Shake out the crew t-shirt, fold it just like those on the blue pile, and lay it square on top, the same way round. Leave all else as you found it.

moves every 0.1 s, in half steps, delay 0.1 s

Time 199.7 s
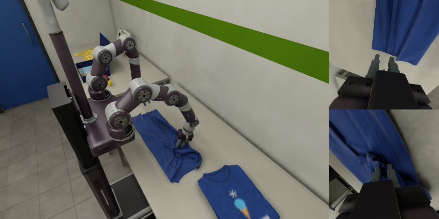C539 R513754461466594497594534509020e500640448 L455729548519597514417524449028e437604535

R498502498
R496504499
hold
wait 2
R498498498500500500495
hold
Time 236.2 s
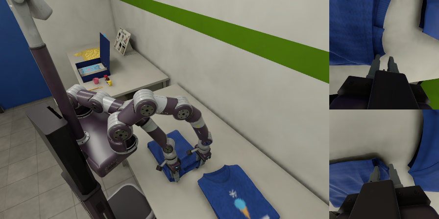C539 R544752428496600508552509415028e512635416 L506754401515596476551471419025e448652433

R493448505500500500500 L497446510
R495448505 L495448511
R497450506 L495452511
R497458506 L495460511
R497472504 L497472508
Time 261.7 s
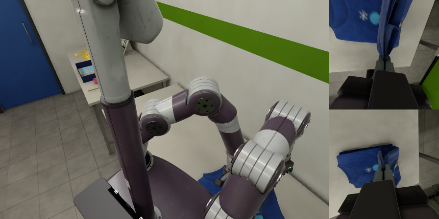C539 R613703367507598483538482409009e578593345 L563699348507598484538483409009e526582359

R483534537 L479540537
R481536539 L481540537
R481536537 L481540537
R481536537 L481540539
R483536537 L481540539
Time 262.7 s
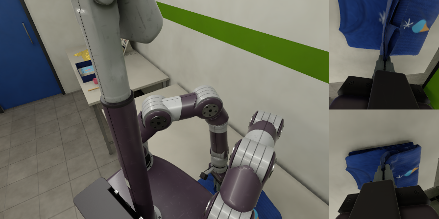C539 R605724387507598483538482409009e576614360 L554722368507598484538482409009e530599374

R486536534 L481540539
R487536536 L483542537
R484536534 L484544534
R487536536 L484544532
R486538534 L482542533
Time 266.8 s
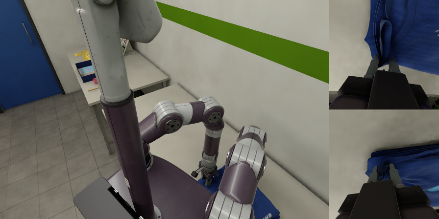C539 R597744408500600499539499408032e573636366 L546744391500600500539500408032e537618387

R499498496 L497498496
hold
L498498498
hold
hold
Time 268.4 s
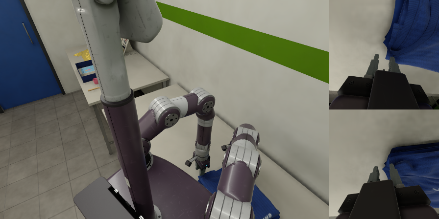C539 R590741424496599509539510408032e570641369 L539742406500600500539499408032e531616400

R494448503 L486450502
R497446494 L489446493
R499444490 L490446489
R498444486498500498500 L492448485
R500444482 L494450483
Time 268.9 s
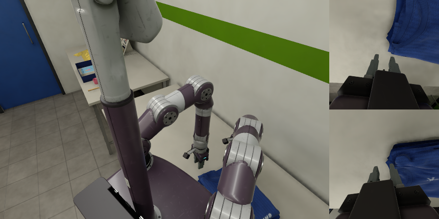C539 R590728425495599512539513409032e569628369 L537728406501600500539500408032e528603401

R500454484 L494460483
R500466486496500501500 L492468485
R500472488 L494472489
R501472490 L497474490
R499472490 L497476490e492480489
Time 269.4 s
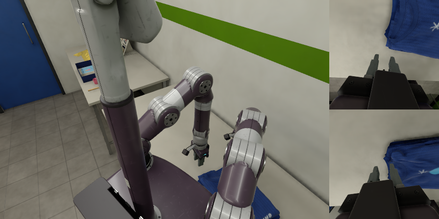C539 R590718421496599510539511408032e569617367 L536718403501600500539499408032e526592398

R499478490 L497478490
R499488492 L493484493
R500490498500500498500
hold
hold
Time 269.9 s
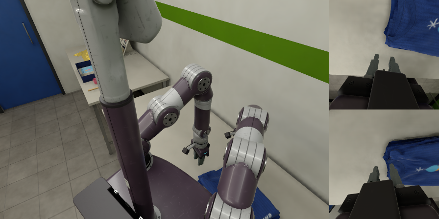C539 R590714420496599510539510408032e568613366 L536715402500600500539500408032e525589396

hold
R496482484500500500540 L496494497500498500540
R492466467498500498540 L491490495500498500540
R485452450497500496540 L487484496500496500540
R480446438497498496522 L485482494500496500523
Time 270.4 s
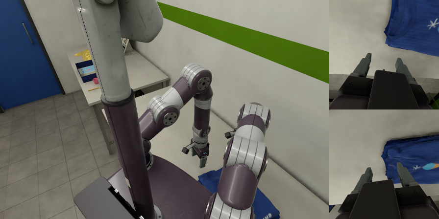C539 R589710416497600509539509408072e568609364 L535714402500600500540500408074e524588396

R479442432496498497500 L485480494500496500500
R482444428496498497500 L485482496500496500500
R484450423496498497500 L483482496500494500500
R485456417494498497500 L481482496500494500500
R484466413494498497500 L481482496500496500500
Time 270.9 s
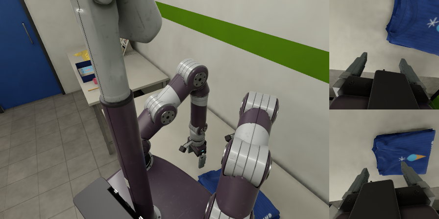C539 R585696398501600507541506409094e563590352 L531709401500600500544500410094e521583395

R484476411 L483480496500496500500
R484482409496498499500 L483480496
R484484409 L483482496
R484486409496498499500 L483482494
R486488409496496501500 L485482494
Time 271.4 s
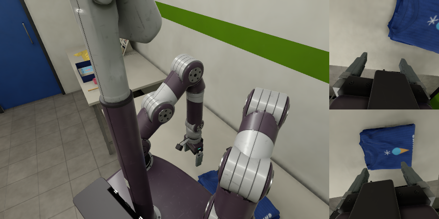C539 R581691375503600505542503409094e559578339 L527704400500600500546500411094e517579394

R488490407496496501500 L485482496
R489492407 L485482496
R490494409496498501500 L486484498e481486492
R490496413 L486486498
R490496429498498500500e498484468 L490488497
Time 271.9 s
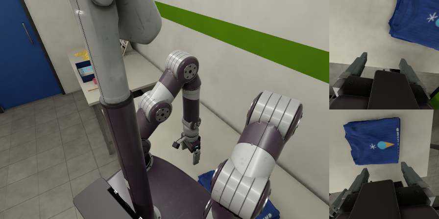C539 R579689352502600503545502411094e556571325 L523700400500600500546500411094e512575392

R493498450498498500500 L494490497
R496500472 L496496499
hold
R500498498498500498500
hold
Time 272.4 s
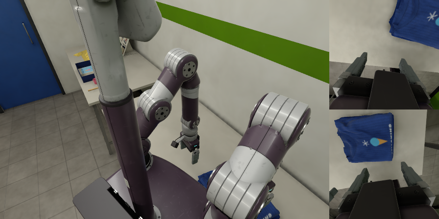C539 R578689343502600503546501411094e555569319 L522699399500600500546500411094e511573392

hold
R498498498
hold
hold
hold
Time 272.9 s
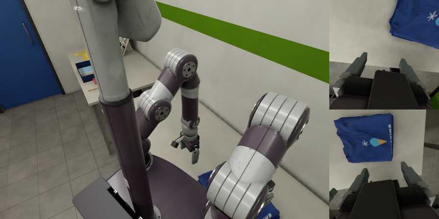C539 R578689343503600502546501411094e555569320 L522699399500600500546500411094e511573392

hold
hold
hold
hold
hold
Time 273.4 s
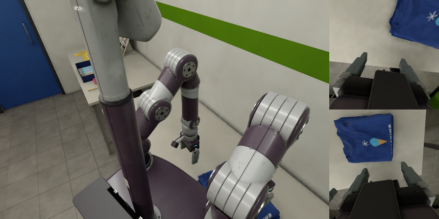C539 R578689343503600502546501411094e555569320 L522699399500600500546500411094e511573392

done
